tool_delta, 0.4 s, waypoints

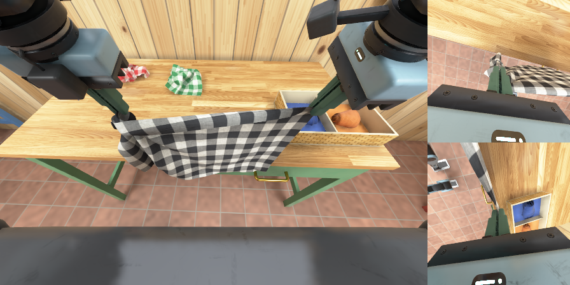R 197 182 208, 0 97 24, 0 -24 97, 2. L -178 180 208, 0 97 24, 100 0 0, 2. Base. Head 0 55. Camera 1243, 0 82 57, 100 0 0

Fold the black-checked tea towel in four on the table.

R500500500500500500498 L500500500500500500501 B500500500
